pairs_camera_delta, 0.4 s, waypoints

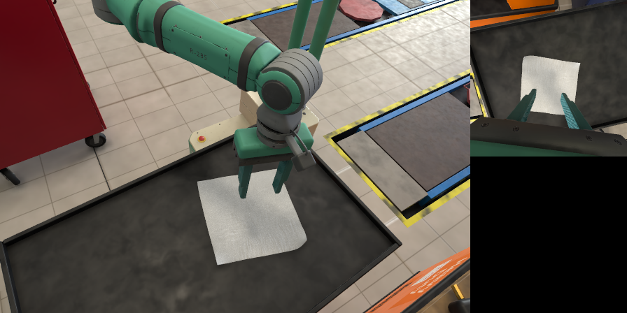R 52 67 642, -9 63 77, -97 12 -21, 64. Camera 1583, 6 -58 -81

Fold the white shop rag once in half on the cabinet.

position x=-10 y=-5 z=+2 rotation rx=+3.3 ry=+1.2 rz=-1.9
